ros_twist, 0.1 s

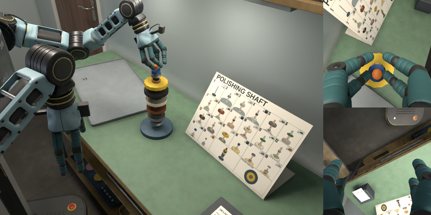R 339 -333 352, 0 0 -100, 0 100 0, 112, tips 19 -66 131, 19 66 131, -19 66 131, -19 -66 131. L 625 76 334, 38 -33 -87, -66 -76 0, 13, tips 19 16 130, 19 -13 129, -19 -17 130, -19 17 130. Base. Camera 453 -816 812, 16 78 -60, 98 -20 0

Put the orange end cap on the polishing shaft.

right_twist: {linear: {x: 0.000, y: 0.000, z: 0.000}, angular: {x: 0.00, y: 0.00, z: 0.00}}
right_gripper: {position: 0.112}
right_thumb: {thumb_x: 0.000, thumb_y: 0.000, thumb_z: 0.000}
right_index: {index_x: 0.000, index_y: 0.000, index_z: 0.000}
right_middle: {middle_x: 0.000, middle_y: 0.000, middle_z: 0.000}
right_ring: {ring_x: 0.000, ring_y: 0.000, ring_z: 0.000}
left_twist: {linear: {x: 0.002, y: -0.007, z: 0.060}, angular: {x: 0.00, y: 0.00, z: 0.00}}
left_gripper: {position: 0.027}
left_thumb: {thumb_x: 0.000, thumb_y: 0.000, thumb_z: 0.000}
left_index: {index_x: 0.000, index_y: 0.000, index_z: 0.000}
left_middle: {middle_x: 0.000, middle_y: 0.000, middle_z: 0.000}
left_ring: {ring_x: 0.000, ring_y: 0.000, ring_z: 0.000}
cmd_vel: {linear: {x: 0.000, y: 0.000}, angular: {z: 0.00}}
